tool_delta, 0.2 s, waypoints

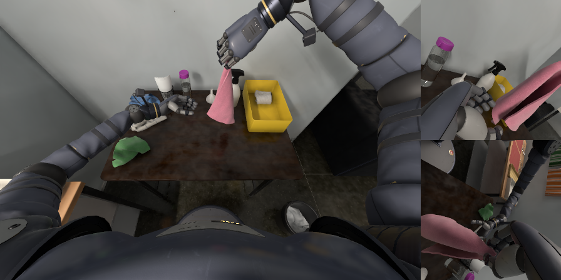R 58 238 447, -32 75 58, -68 24 -69, 0, tips 17 44 122, 21 59 125, 4 54 124, -12 52 122, -28 54 110. L -76 430 436, 95 25 -20, -21 0 -98, 36, tips 15 -21 125, 21 -72 126, 4 -72 125, -13 -73 122, -27 -75 109. Base. Head 0 57. Camera 1301, 0 84 54, 100 0 0

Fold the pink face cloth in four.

R498499503493497492500t499507497i499492497m500499499r500500500l500500500 L499502502500500500501t500500500i500500500m500499500r500500500l500500500
